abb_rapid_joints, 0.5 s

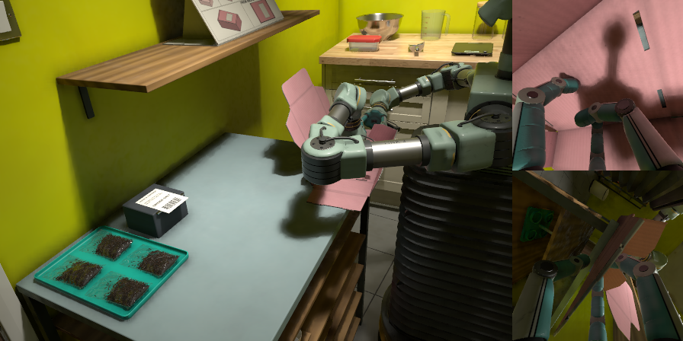R joints 56 69 -76 99 -40 72 59, 405 -208 797, -6 98 -20, -1 20 98, 24, tips 0 -20 146, 16 10 147, -18 11 146. L joints 86 33 -79 124 -122 102 153, 397 56 813, 3 -25 -97, -6 97 -25, 49, tips 0 -22 116, 31 -19 145, -33 -20 147. Torso joints 187. Base. Camera 87 1147 1413, 45 -75 -48, -88 -47 -8
T_ROB_R: MoveAbsJ [55.7,69.2,-75.7,99.2,-39.8,71.7,58.5], vmax, fine, tool0;
T_ROB_R: g_MoveTo 24.0;
T_ROB_R: Set_thumb [0.0,-20.3,146.3];
T_ROB_R: Set_index [15.8,9.8,147.0];
T_ROB_R: Set_middle [-18.3,10.5,146.5];
T_ROB_L: MoveAbsJ [86.1,32.9,-78.9,124.1,-121.7,102.5,152.6], vmax, fine, tool0;
T_ROB_L: g_MoveTo 48.6;
T_ROB_L: Set_thumb [0.0,-21.5,115.7];
T_ROB_L: Set_index [31.2,-19.0,145.1];
T_ROB_L: Set_middle [-33.2,-20.1,146.6];
Set_torso [187.1];
Set_base [0.0,0.0,0.0];

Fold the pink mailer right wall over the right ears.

T_ROB_R: MoveAbsJ [55.7,69.1,-75.7,99.0,-39.8,71.8,58.5], vmax, fine, tool0;
T_ROB_R: g_MoveTo 7.7;
T_ROB_R: Set_thumb [0.0,-12.5,146.3];
T_ROB_R: Set_index [7.7,4.5,146.4];
T_ROB_R: Set_middle [-10.9,6.2,146.5];
T_ROB_L: MoveAbsJ [85.6,32.4,-79.9,123.6,-122.2,102.6,152.5], vmax, fine, tool0;
T_ROB_L: g_MoveTo 48.5;
T_ROB_L: Set_thumb [0.0,-21.4,116.1];
T_ROB_L: Set_index [30.9,-19.0,146.1];
T_ROB_L: Set_middle [-34.0,-19.2,147.6];
Set_base [0.2,0.0,0.0];
